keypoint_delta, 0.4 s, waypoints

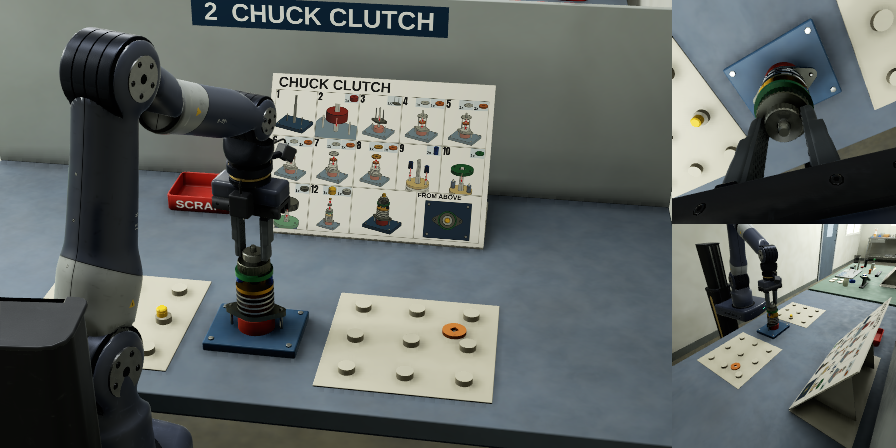R -132 857 1519, 0 100 0, 93 0 -36, 33. Base. Camera 1012, 0 47 88, 100 0 0

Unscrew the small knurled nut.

R500500500514501463486501538 B500500500
